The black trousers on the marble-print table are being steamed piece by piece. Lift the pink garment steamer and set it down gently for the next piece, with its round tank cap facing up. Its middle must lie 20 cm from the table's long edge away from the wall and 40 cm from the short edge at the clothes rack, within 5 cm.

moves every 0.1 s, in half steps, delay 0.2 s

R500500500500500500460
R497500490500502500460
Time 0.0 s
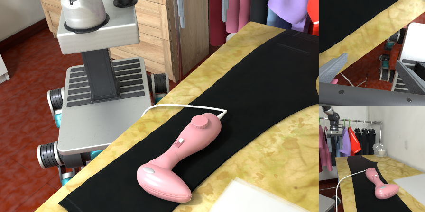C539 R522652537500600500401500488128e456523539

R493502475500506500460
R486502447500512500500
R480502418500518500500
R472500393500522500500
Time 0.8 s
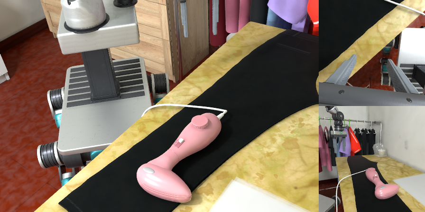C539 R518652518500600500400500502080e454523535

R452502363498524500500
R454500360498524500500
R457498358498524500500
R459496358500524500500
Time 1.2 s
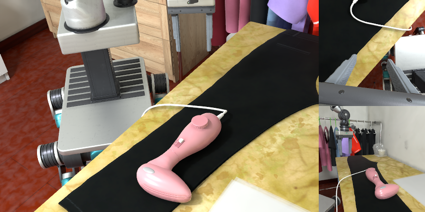C539 R511652495500600500401500516080e453523528

R459494358500524500500
R460496360498524500500
R460500362498524500500
R458504364498526500500
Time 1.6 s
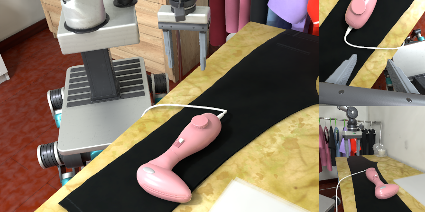C539 R504652471500600501404500529080e453526520

R456506364500526500500
R456504364498524500500
R456504362498524500500
R458506362498524500500
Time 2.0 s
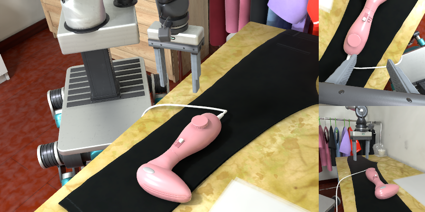C539 R498652449500600500410500543080e455531509

R456508364498524500500
R462514376500524500500
R466522395500524500500
R477530422500522500500
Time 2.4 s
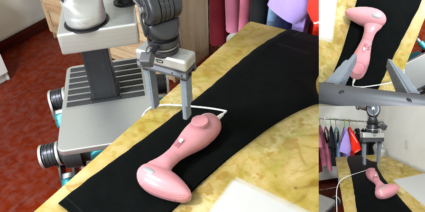C539 R492653426500600500416499555080e456540496

R484534451498518500500
R493526475498512500500
R497516488
hold
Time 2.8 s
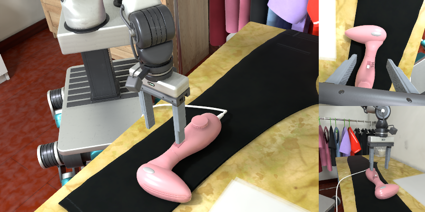C539 R488658413499600501424499564080e457549487

hold
R500500500
hold
R502500504
R510504513
R517512522500502500500
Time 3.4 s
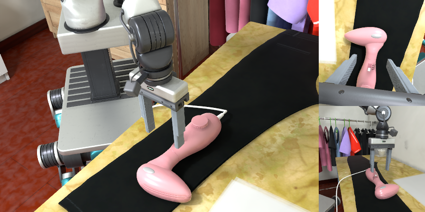C539 R488659412499600500425499566080e457550486

R519536526500504500500
R515560522
R510582515500504500500
R503592508500504500500
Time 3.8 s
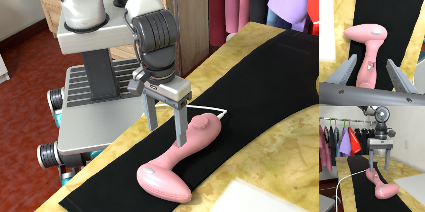C539 R490661415499600500425500567080e458550487

R502586502498504498500
R500576500498504498500
R500558498
R500546498
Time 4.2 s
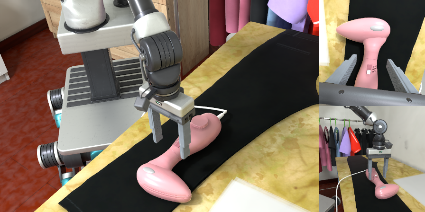C539 R491675417499600500427499568080e461555484

R500536498500500500500
R500526498
R500516498
hold
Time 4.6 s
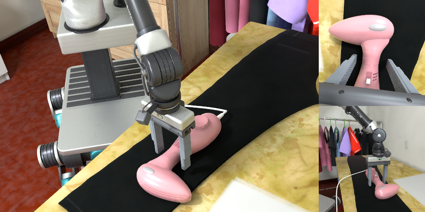C539 R491684417500600500428500569080e463559481

hold
hold
R500500500500500500460
R500500500500500500460
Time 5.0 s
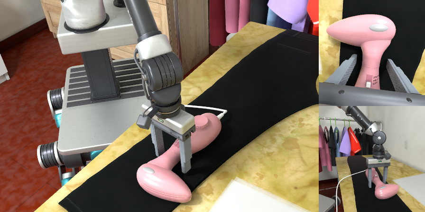C539 R491686417500600500428500569080e463561481

R500500500500500500460
R500500500500500500460
R498502502500500500490
R498500502500500500490
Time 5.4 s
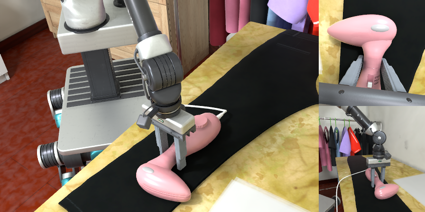C539 R491686417500600499428500569047e463561481

R498498502500500500490
R498490502
R498476502
R500456500
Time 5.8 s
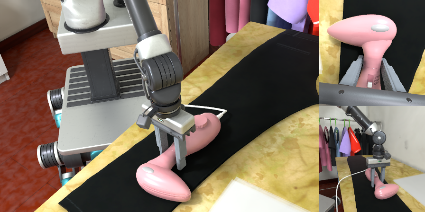C539 R491686417500600499428501569047e463560481

R504438498
R504434498
R502438498
R502458500
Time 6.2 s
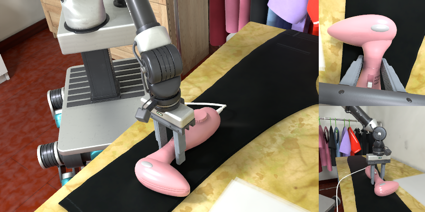C539 R491679417500600500427500569047e462558482

hold
hold
hold
hold
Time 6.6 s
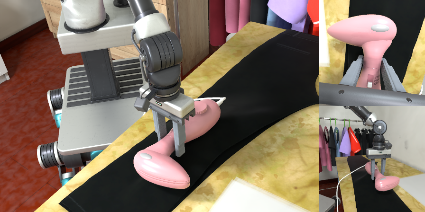C539 R491674417499600500427500569047e461554485

R500494500
hold
hold
R513492505502494498500
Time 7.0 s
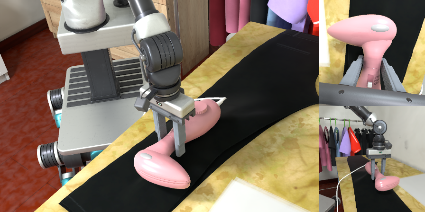C539 R491674417499600499427500568047e461554485

R527490509502484498500
R550488512502466498500
R564490515500448500500
R578490517500438500500
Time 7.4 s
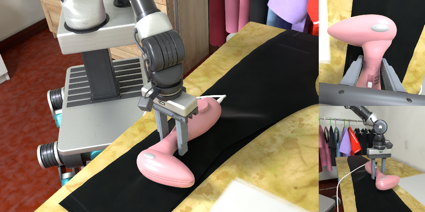C539 R494673418500600500424500564047e461554485

R585490518498432500500
R587492520500432498500
R585494524500432498500
R588496530500432498500
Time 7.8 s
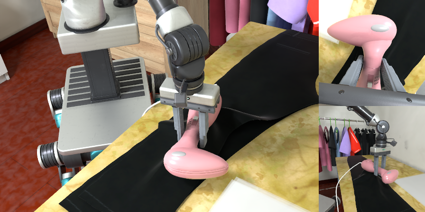C539 R506672420499600500406499534047e465557485

R591496536500432498500
R593496542500432498500
R592498550500430498500
R589496558500430498500
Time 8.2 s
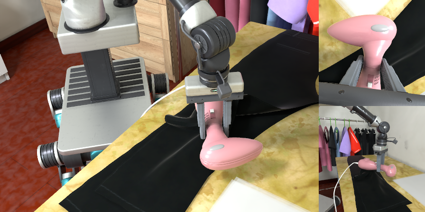C539 R521672426500600500400500494047e469560485

R586496565500432498500
R582496569500432500500
R581498571500432498500
R579498575500432498500
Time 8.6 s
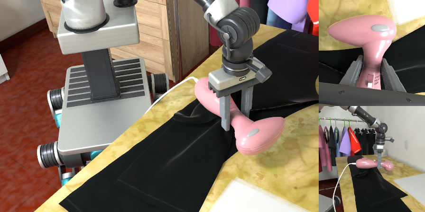C539 R535673435500600500411500455047e475563488

R577498578500432498500
R576498582500430500500
R572498584500430500500
R565498589500430500500
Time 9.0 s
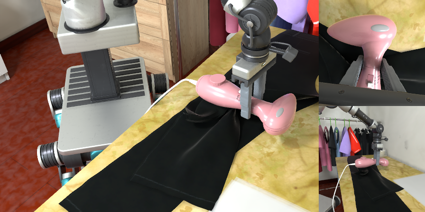C539 R548673448501600500435500424047e480564491

R559498594500430498500
R549502597500430498500
R544506600502430498500
R538510602502432498500
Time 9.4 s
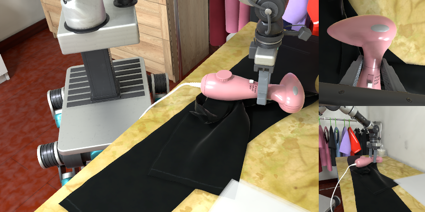C539 R559674463500600499471500404047e485566496

R536514599502432498500
R531516595502438498500
R526520582502450498500
R519522560502464498500
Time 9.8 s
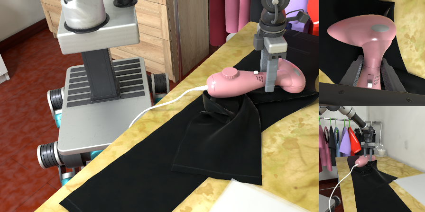C539 R565676480500600500510500400047e488565501

R512520537502478500500
R506512517502488500500
hold
hold
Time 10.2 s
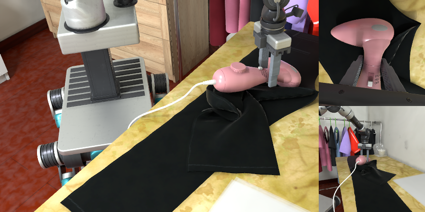C539 R567680489501600500530500404047e491566503

hold
hold
hold
R500502504
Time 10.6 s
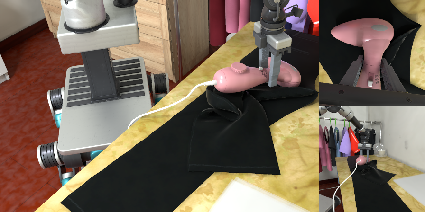C539 R568680490502600500531499405047e491566503

R500508504
R498514504
R498514502
R498514502
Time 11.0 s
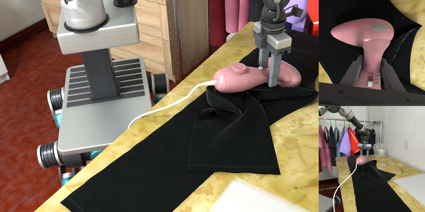C539 R568681490502600500531499405047e491566503

R498510502
R498506502
hold
hold
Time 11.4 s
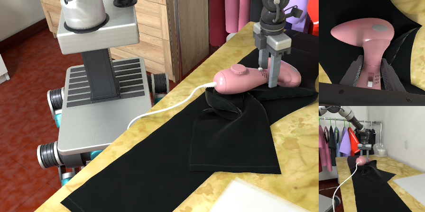C539 R568681490502600500531500405047e491566503

hold
R498508504500500502540
R498506504500500502540
R498504504500500502540
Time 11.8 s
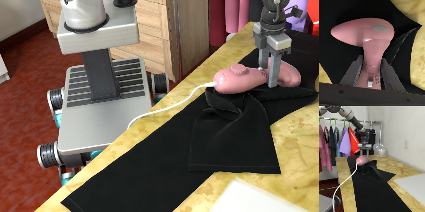C539 R568681490502600500531500405047e491566503

R498492498500500502540
R500482498500500500537
R500468500
R500442500
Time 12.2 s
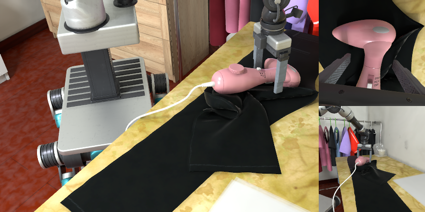C539 R568681490501600500531500405122e492567504

R500416500
R500388500
R496374502
R496374502
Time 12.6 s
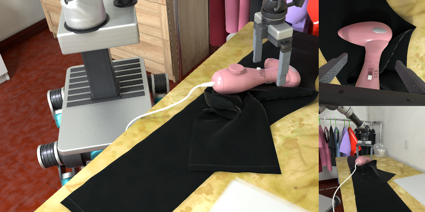C539 R568671490501600500531500405128e489562504

R494384501
R496412496
R498438498
R500466500
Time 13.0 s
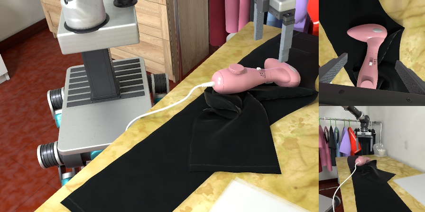C539 R567651490501600500531499405128e484554507

hold
R500496500
hold
hold
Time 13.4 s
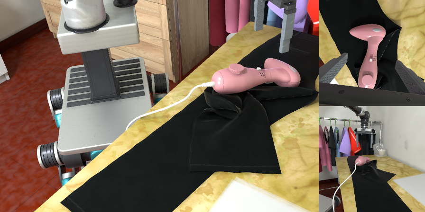C539 R567645490501600500531500405128e483551508

R497500488500506500460
R491502475500514498460
R482504452500526498460
R476508432498536496460
R470516413498542496477
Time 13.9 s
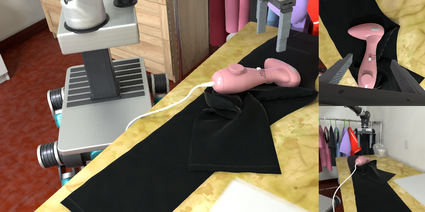C539 R566645488501600500526500404091e483551508

R466526401497544494500
R464530393499544494500
R463532391499544494500
R464532393497544494500
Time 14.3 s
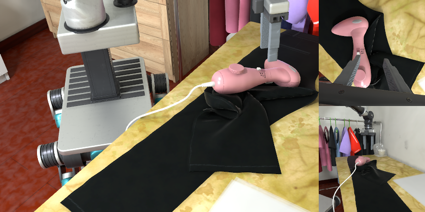C539 R562648474504600498503498400061e480551504

R464536395497544494500
R466540397497544494500
R464546397498544496500
R464552399498544496500
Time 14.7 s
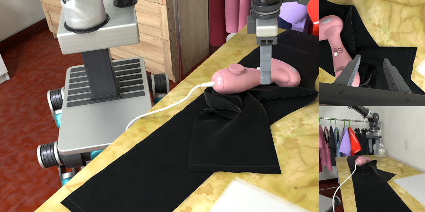C539 R556653456506600496478498402061e478554498

R463558404497544494500
R463566404497544494500
R463572408497544494500
R468578417497544494500
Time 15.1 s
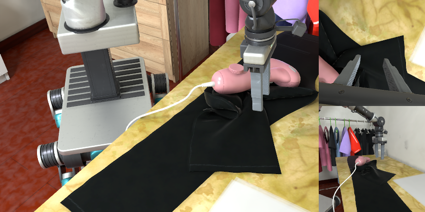C539 R551662439508600494454498411061e477561492

R474578429497544494500
R481574444498538496500
R491566457498528496500
R497554472498518498500
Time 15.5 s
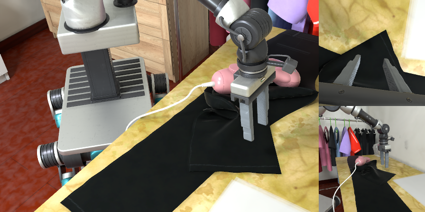C539 R546675425509599491433499426061e477570485

R500542482
R501534490
R502528496
R502520498
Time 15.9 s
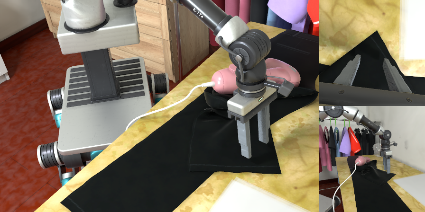C539 R545684420508599489426499433061e479577483

hold
hold
hold
hold
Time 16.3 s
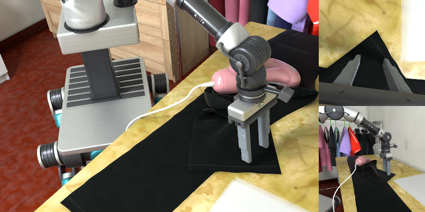C539 R545687420508599489426499433061e480580482

R500504500
R500512500
R500518498
R500520498
R502516498
R500512500
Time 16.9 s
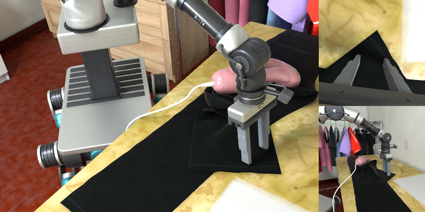C539 R545688420508599489426499433061e480581482

R500510500
hold
hold
R500510500500500500500
hold
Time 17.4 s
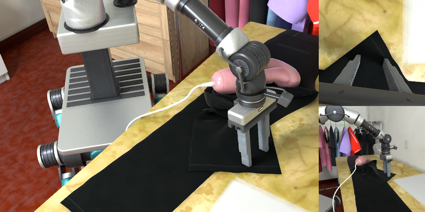C539 R545690420509599489426499433061e480583482

hold
R500510500500500500490
R500508500500500500490
R498508500500500500490
R498508500500500500490
R498506500500500502490
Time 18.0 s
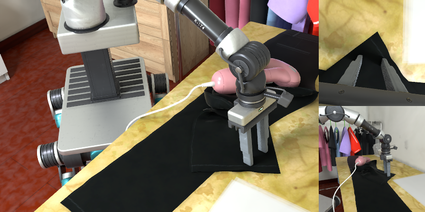C539 R546690420509599489426500433051e480583482

R498506500500500502490
R498508500500500502490
R498508500500500500490
R498506500500500500490
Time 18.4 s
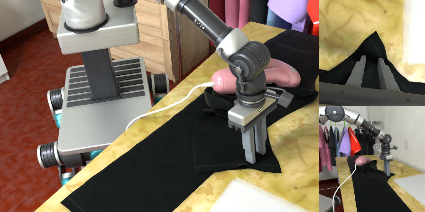C539 R546690420509599489426500433032e480583482

R498506500500500500490
R498508500500500500493
R498508500500500500494
R498506502500500500495
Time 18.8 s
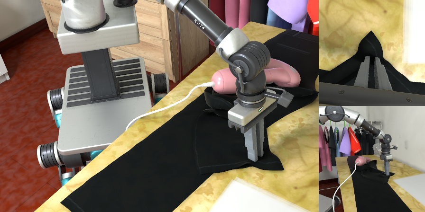C539 R545690420509599490426500433013e480583482

hold
hold
R500508500
hold
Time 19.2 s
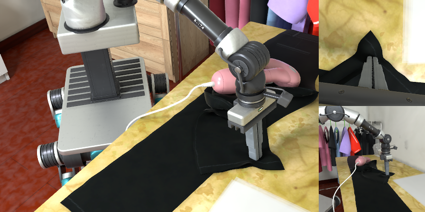C539 R545690420509599489426500433002e480582482

hold
hold
R492494503500506502500
R482480504502512502500
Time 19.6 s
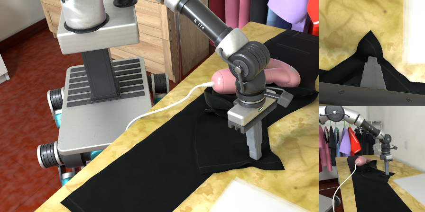C539 R545690420509599489426500433000e480583482

R461464513504520502500
R440452517504526502500
R420458523506530503500
R502502500500500500500
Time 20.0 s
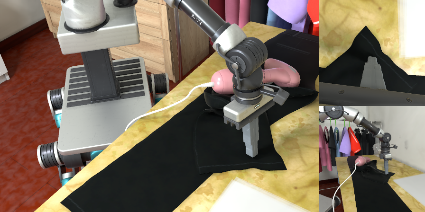C539 R542686421508599490421500438000e479579482

hold
hold
hold
hold
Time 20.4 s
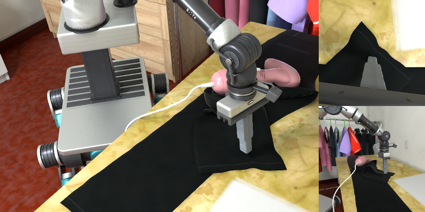C539 R540686421507599491419500441000e477574483

R506500497500510500540
R507498495500522500540
R509500495502536500540
R509506495502542502540
